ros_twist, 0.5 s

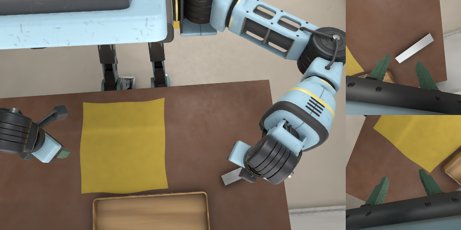R 434 -146 164, 0 0 -100, 64 77 -1, 68. L 507 339 139, 0 0 -100, 51 86 0, 58. Base. Camera 527 155 893, -20 1 -98, 5 100 0

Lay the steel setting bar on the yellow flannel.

right_twist: {linear: {x: 0.088, y: -0.042, z: -0.068}, angular: {x: 0.00, y: 0.00, z: -0.72}}
right_gripper: {position: 0.055}
left_twist: {linear: {x: 0.014, y: 0.021, z: -0.059}, angular: {x: 0.00, y: 0.00, z: -0.56}}
left_gripper: {position: 0.058}
cmd_vel: {linear: {x: 0.000, y: 0.000}, angular: {z: 0.000}}
